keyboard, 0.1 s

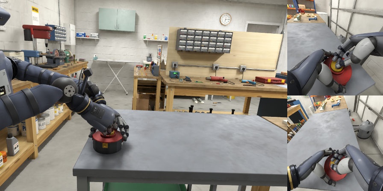R -115 284 667, -1 73 68, 97 19 -18, 4, tips 15 37 125, 24 57 125, 6 54 124, -10 40 66, -21 39 60. L -110 328 669, 1 75 -66, -100 3 2, 96, tips 15 18 119, 22 -108 123, 4 -106 125, -13 -103 121, -28 -102 104. Camera 371, 1 24 97, 100 -6 0

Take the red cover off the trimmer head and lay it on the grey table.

R> z8 L> x3 middle 0 2 0
